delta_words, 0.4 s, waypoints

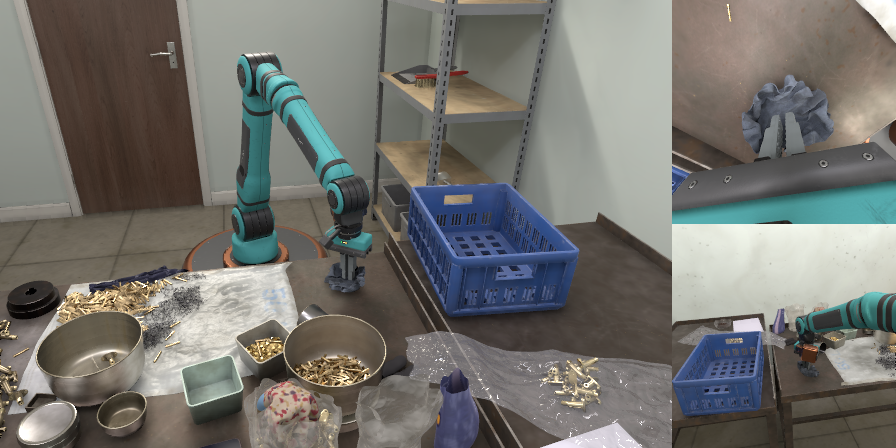R 37 715 1057, 2 100 -1, -89 2 46, 7. Camera 1511, 0 47 88, 100 -1 0

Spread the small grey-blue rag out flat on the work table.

R down 25 tipaway 0 open 2
